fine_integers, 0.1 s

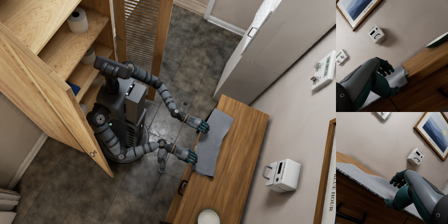R -552 -120 850, -77 2 -64, -64 3 77, 46, tips 15 16 124, 21 77 125, 4 78 125, -12 78 122, -28 80 109. L -552 133 847, -76 1 -65, 65 -1 -76, 46, tips 14 -16 124, 21 -77 125, 4 -78 126, -12 -78 121, -27 -80 109. Camera -346 549 2402, 4 -39 -92, -91 -39 13
-55199,-11997,84950,16713,-17337,-8064,4645,1478,1617,12428,2125,7744,12521,394,7780,12512,-1228,7843,12185,-2778,8029,10911,-55233,13299,84702,-17275,-16962,7807,4602,1439,-1638,12439,2128,-7721,12524,386,-7759,12561,-1245,-7790,12133,-2748,-8012,10909

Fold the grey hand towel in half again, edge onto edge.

-55127,-10537,82911,16463,-17395,-8244,4686,1484,1597,12428,2120,7743,12521,398,7766,12508,-1227,7791,12188,-2770,8004,10913,-55246,13319,82842,-17252,-16944,7819,4588,1451,-1614,12439,2125,-7726,12521,389,-7766,12559,-1242,-7807,12136,-2747,-8029,10907
